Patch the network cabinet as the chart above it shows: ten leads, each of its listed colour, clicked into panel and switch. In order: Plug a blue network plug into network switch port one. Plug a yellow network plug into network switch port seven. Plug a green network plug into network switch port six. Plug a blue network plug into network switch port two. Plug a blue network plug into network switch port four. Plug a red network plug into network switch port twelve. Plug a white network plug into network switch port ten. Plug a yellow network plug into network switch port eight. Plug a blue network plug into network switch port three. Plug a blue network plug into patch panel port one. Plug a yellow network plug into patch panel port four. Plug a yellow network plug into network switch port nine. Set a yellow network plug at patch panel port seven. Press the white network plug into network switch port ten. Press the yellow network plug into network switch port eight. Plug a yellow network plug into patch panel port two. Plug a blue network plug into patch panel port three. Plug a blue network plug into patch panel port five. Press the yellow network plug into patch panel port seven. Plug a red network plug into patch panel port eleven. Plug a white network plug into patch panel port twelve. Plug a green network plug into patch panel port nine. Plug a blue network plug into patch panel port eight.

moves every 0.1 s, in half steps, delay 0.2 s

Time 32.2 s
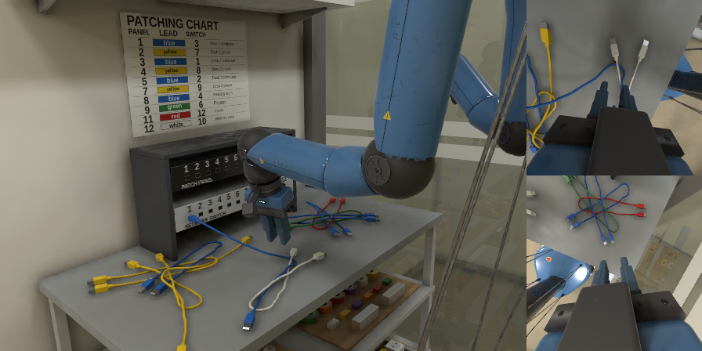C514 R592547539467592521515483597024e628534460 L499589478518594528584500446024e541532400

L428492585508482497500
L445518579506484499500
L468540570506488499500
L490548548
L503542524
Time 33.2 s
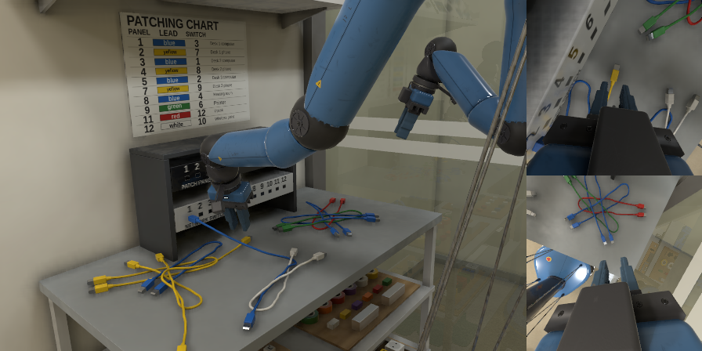C514 R593547538467592521515483597024e628534460 L482596503516591537592500461024e523521422

hold
hold
L500500502
hold
L500500500
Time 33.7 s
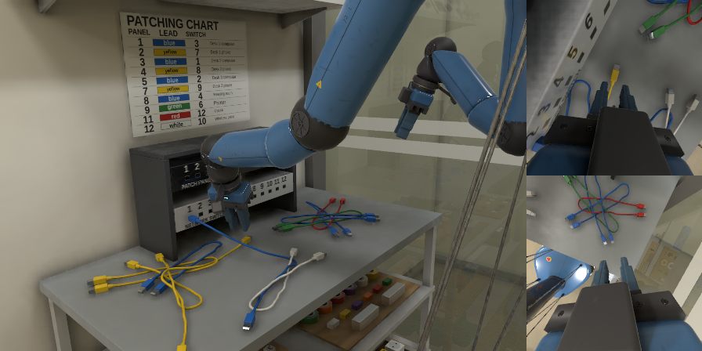C514 R593547539467592521515483597024e628534460 L482596503516591537592500461024e522521422

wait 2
L503516508502500500500
L506534513504500498500
L508540515504500498500
L508536517
L506532515
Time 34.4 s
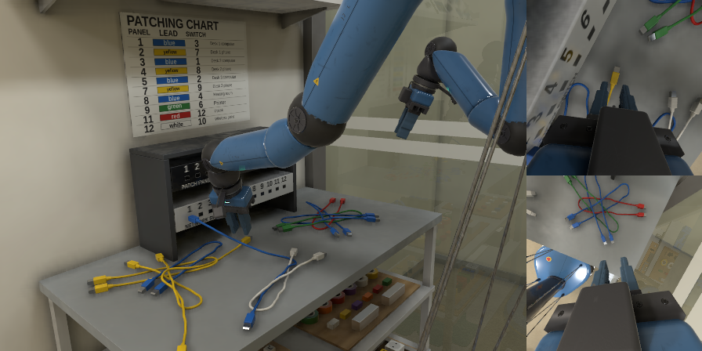C514 R593547538467592521515483597024e628534460 L483601505517591539592500461024e520518426

L504524514
L503512506
hold
hold
L502500500500500500476
